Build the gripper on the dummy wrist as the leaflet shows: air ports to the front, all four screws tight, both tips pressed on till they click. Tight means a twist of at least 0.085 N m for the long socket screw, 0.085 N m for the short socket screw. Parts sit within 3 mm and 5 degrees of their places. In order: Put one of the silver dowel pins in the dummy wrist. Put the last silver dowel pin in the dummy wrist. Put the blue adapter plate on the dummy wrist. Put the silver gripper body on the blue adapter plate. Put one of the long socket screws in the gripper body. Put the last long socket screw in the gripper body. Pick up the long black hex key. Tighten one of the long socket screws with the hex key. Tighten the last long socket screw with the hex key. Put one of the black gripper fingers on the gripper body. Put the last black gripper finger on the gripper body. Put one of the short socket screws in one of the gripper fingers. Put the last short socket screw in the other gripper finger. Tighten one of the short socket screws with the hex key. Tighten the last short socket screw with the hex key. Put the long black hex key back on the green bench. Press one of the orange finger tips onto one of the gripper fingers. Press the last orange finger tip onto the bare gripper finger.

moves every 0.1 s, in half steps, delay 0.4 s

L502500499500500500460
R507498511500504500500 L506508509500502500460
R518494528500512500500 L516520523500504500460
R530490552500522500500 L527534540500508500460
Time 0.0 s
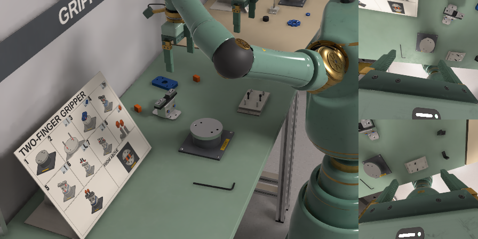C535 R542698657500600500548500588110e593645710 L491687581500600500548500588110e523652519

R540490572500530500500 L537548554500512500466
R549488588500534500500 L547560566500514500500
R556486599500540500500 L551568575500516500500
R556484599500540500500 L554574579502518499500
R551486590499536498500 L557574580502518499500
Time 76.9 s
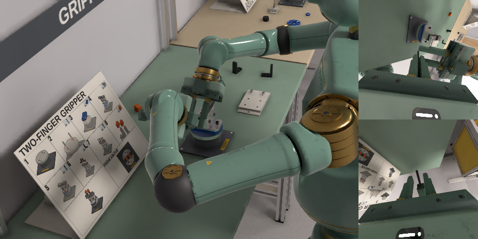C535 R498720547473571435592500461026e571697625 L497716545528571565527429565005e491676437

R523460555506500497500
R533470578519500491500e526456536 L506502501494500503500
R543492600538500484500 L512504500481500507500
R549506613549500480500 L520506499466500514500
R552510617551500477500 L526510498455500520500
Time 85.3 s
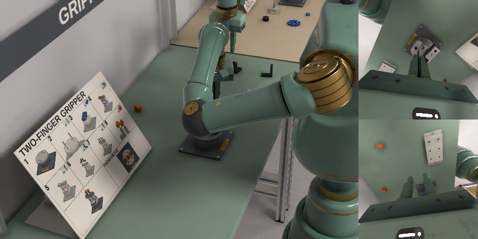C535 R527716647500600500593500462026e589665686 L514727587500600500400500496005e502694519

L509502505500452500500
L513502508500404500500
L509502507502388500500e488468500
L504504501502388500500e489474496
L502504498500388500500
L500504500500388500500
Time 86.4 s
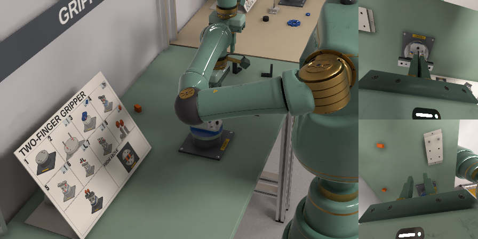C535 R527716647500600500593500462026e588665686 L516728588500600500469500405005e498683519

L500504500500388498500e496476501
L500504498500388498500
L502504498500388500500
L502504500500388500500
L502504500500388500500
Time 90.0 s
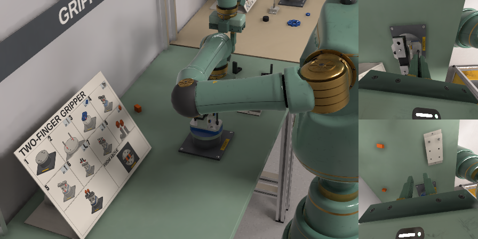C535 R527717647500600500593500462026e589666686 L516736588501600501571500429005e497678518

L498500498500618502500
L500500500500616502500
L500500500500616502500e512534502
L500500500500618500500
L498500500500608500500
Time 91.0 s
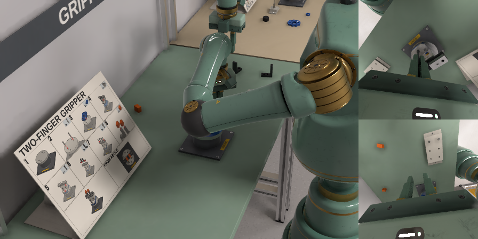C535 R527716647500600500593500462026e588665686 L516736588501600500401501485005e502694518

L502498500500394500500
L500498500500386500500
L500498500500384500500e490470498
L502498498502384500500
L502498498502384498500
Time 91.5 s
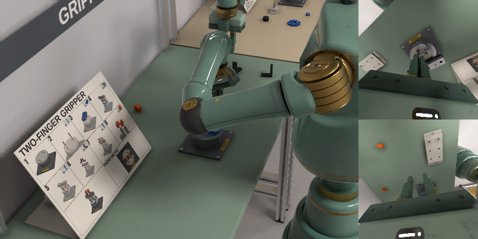C535 R527716647500600500593500462026e588665686 L516734588500600500411500454005e501691518

L500498500500382498500
L500498500500382500500e494472503
L502498500500384500500
L502498500500384500500
L502500500500384498500
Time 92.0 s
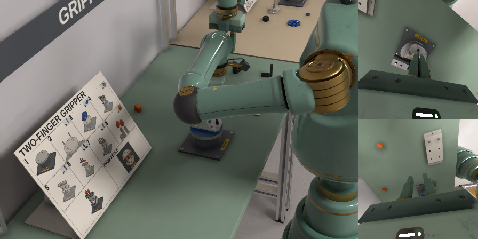C535 R527716647500600500593500462026e588665686 L516734588500600501501501400005e498682518

L502500500502384498500
L500498498502382500500
L500498498500382500500e499472504
L502498500500384500500
L502498500500384500500
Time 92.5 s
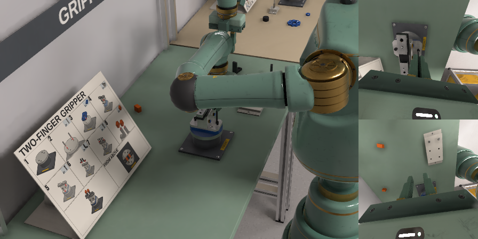C535 R527716647500600500593500462026e589665686 L516734588500600500590500457005e496673519

L500498500500384498500
L500498500502392498500
L502498500502432500500
L502498500500476500500
hold
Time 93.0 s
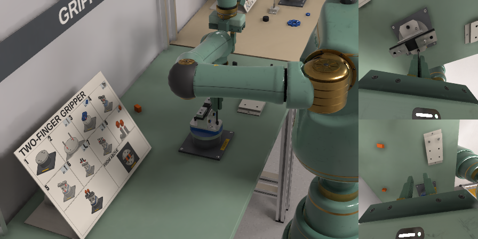C535 R527716647500600500593500462026e589665686 L516734588500600500579500562005e496664520

hold
L502504500
L504510499
L502508500500504500500
L502504500500510500500
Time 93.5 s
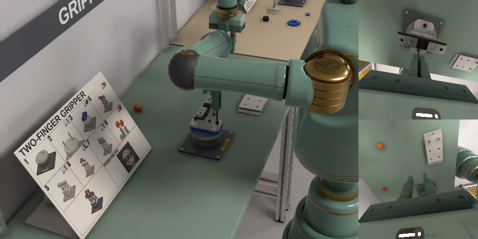C535 R527716647500600500593500462026e589665686 L516734588500600500537500593005e496660521

L502504500500532500500
L502502500500556500500
L502500500500584500500e499532492
L502500500500606500500
L502500500500616498500
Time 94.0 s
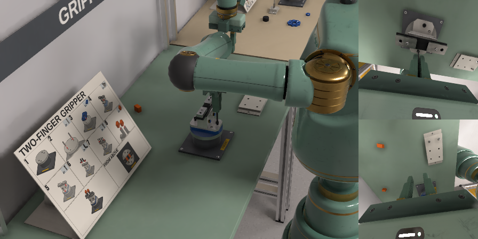C535 R527716647500600500593500462026e589665686 L516736588500600500540500592005e496661521

L502500500500618498500
L502500500500616500500
L502500500500616500500
L502500500500618500500e503536493
L502500500500618500500
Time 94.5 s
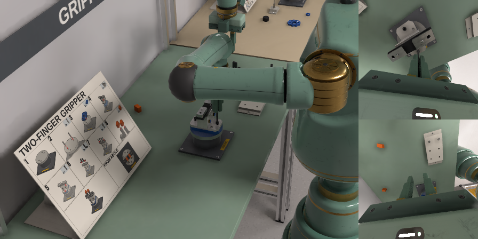C535 R527716647500600500593500462026e589665686 L516736588500600500595500532005e496668520

L502500500500616500500
L500500500500616500500
L500500500500618500500
L500500500500618500500e510536496
L500500500500616500500
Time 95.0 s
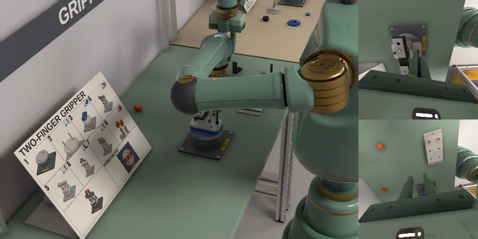C535 R527717647500600500593500462026e589665686 L516736588500600500570500429005e497676519

L500500500502616500500
L502500500502618500500
L502500500500618500500e512536500
L502500500500618500500
L500500500500608500500
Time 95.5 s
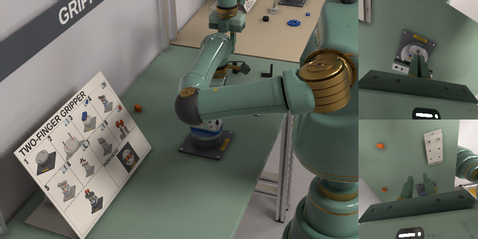C535 R527716647500600500593500462026e589665686 L516736588500600500468500405005e499684518

L502496500502562500500
L502490500502512500500
L500488500500472500500
L500492500500444500500
L502498500500414500500
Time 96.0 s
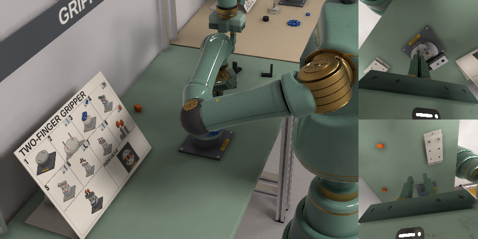C535 R527716647500600500593500462026e589665686 L516736588500600500401500485005e502692518

L502500500500394500500e490476500
L500498500500386498500
L500498498500384498500
L500498498500382500500
L502498500500382500500e494472499
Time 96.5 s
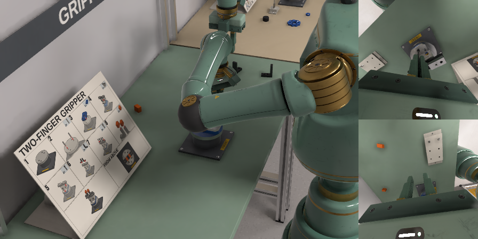C535 R527716647500600500593500462026e589665686 L516734589500600500411500454005e500688518

L502498500500384500500
L500498500500384500500
L500500500500384500500
L502498500500382500500
L502498498500382500500e496474503
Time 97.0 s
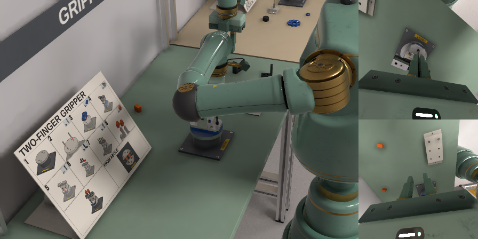C535 R527716647500600500593500462026e589665686 L516734588500600500501500400005e498680518

L502498498502384498500
L500500500502384498500
L500498500500384500500
L502498500500384500500
L502498500500382500500
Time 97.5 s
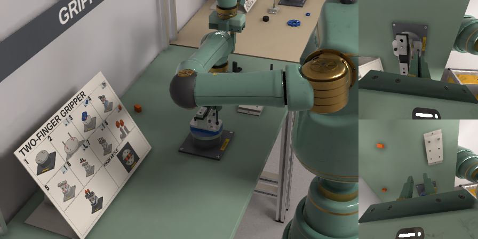C535 R527717647500600500593500462026e588665686 L516734588500600500590500457005e496671519

L502498500500384498500
L500498500500394498500
L500498500500432500500
hold
L502500498500496500500
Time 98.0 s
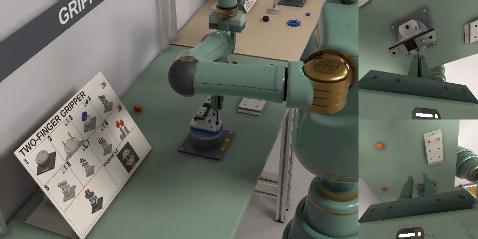C535 R527716647500600500593500462026e588665686 L516734588500600500579500562005e496662521

hold
hold
hold
L500504500
L500510500
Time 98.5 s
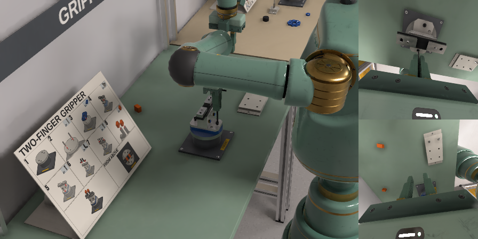C535 R527716647500600500593500462026e588665686 L516734588500600500537500593005e497658522

L500510500502504500500
L502506498502512500500
L502500498500532500500
L502500498498556500500e500522498
L502500500498584500500
L502500498500606500500
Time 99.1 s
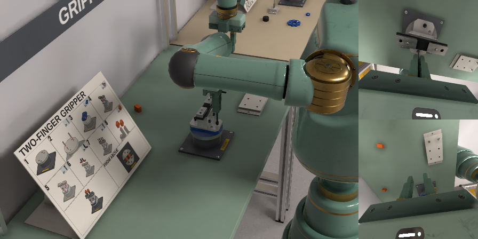C535 R527716647500600500593500462026e589665686 L516736588500600500538500592005e497659522

L502500498500614500500
L502500498500616500500
L500500498498618500500
L500500498498616500500e501534494
L500500498500616500500
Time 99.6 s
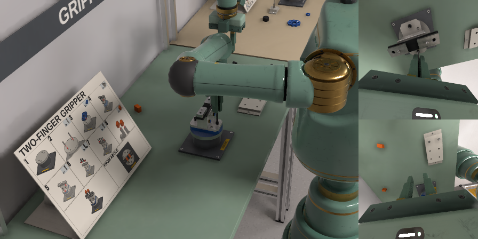C535 R527716647500600500593500462026e589665686 L516736588500600500585500552005e496665520

L500500498500618500500
L500500498500618502500
L500500500500616502500
L500500500500616502500e508534499
L500500500500618502500
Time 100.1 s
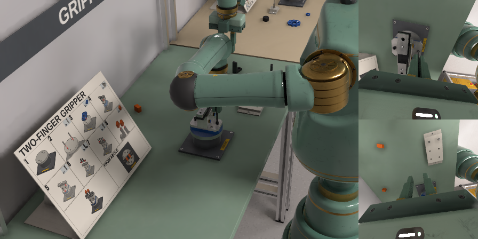C535 R527717647500600500593500462026e589665686 L516736588501600501585500447005e496674518

L500500500500618502500
L500500500500616502500
L500500500500618500500e510534498
L500500500500618500500
L500502500502616500500
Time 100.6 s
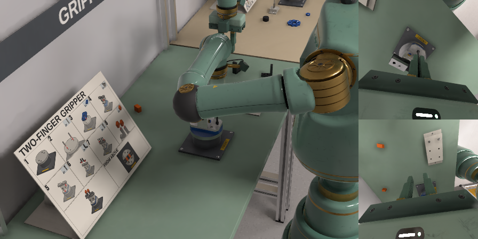C535 R527716647500600500593500462026e589665686 L516736588501600501489501401005e498682518

L500500500502608502500
L500496500500564502500
L500490500500512500500
L500488500500470500500
L502492500500444500500
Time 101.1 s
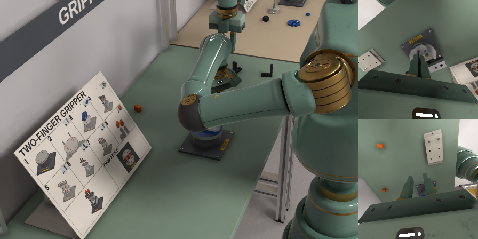C535 R527716647500600500593500462026e589665686 L516736588501600500406501466005e501690518

L502498498500416500500e494482499
L500500500500394500500
L502500500500384500500
L502498498500384500500
L500498498500384500500
